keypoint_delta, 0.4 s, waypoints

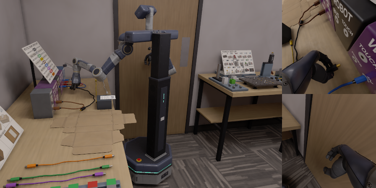R 80 495 2307, -16 98 -12, -60 0 80, 28, tips 15 25 124, 24 68 125, 6 69 125, -10 40 66, -21 39 60. L -598 610 1780, -31 89 34, -25 -42 87, 16, tips 14 -30 124, 23 -60 125, 6 -61 126, -10 -43 56, -22 -42 50. Base. Camera 667, 1 35 94, 100 -2 0

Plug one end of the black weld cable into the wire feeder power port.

R499500500504500496498500503t500500500i500500500m500499500r500500500l500500500 L458502489510507490501494516t502484495i500506498m500508497r500500500l501500500 B500500500
